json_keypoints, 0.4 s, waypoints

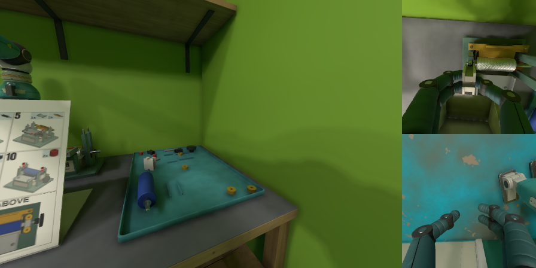R -83 -337 347, 0 0 -100, 34 94 0, 33, tips 0 -26 146, 12 24 147, -12 24 147. L 56 816 983, -5 0 -100, 94 -34 -5, 15, tips 0 16 144, 12 -16 146, -12 -15 146. Base. Head 46 11. Camera 170 67 1048, 68 70 -19, 72 -70 0
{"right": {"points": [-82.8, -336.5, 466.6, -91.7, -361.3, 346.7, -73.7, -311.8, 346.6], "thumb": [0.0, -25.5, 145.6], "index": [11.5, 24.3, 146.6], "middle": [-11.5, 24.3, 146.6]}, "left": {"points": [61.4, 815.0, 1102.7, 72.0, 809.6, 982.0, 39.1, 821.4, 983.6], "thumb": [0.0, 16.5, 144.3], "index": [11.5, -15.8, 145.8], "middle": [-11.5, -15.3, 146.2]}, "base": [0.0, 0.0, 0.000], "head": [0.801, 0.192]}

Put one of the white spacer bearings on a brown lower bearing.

{"right": {"points": [-83.1, -336.4, 466.7, -92.0, -361.4, 346.7, -73.8, -311.4, 346.7], "thumb": [0.0, -25.8, 145.7], "index": [11.5, 24.5, 147.1], "middle": [-11.5, 24.5, 147.1]}, "left": {"points": [61.6, 817.1, 1077.3, 64.5, 813.2, 956.9, 45.3, 820.1, 958.0], "thumb": [0.0, -9.6, 130.3], "index": [11.5, 5.5, 136.0], "middle": [-11.5, 8.6, 134.4]}, "base": [-0.2, 0.0, 0.000], "head": [0.801, 0.191]}
